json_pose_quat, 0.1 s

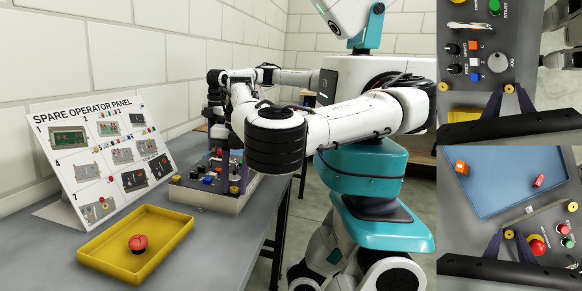R 468 -196 73, 0 0 -100, -67 74 0, 36. L 372 126 73, 0 0 -100, -100 8 0, 36. Base. Camera 336 829 407, 11 -95 -30, -99 -13 3
{"right": {"position": [0.468, -0.196, 0.073], "rotation": [0.000, -0.361, 0.933, -0.001], "gripper": 0.036}, "left": {"position": [0.372, 0.126, 0.073], "rotation": [0.001, 0.677, -0.736, 0.000], "gripper": 0.036}, "base": [0.000, 0.000, 0.000]}

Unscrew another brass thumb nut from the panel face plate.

{"right": {"rotation": [0.001, -0.128, 0.992, -0.001]}, "left": {"position": [0.372, 0.127, 0.072], "rotation": [0.001, 0.483, -0.876, -0.001]}}
